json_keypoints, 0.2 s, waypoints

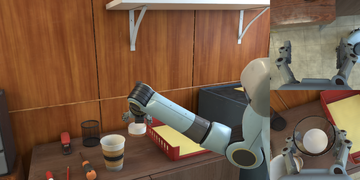R 503 -458 148, 38 -67 -64, -88 -47 -3, 77. L 579 280 141, 29 -32 -90, -78 -62 -4, 104. Camera 155 296 489, 41 -88 -25, -91 -42 -3
{"right": {"points": [457.1, -377.8, 224.5, 545.3, -435.3, 149.3, 460.0, -480.8, 146.3]}, "left": {"points": [543.5, 318.5, 249.2, 530.3, 241.9, 138.8, 627.5, 318.7, 143.4]}}

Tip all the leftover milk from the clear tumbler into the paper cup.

{"right": {"points": [474.8, -357.5, 269.6, 548.6, -424.5, 193.2, 479.9, -453.3, 188.4]}, "left": {"points": [543.2, 319.0, 249.1, 530.1, 242.2, 138.7, 627.3, 319.0, 143.4]}}
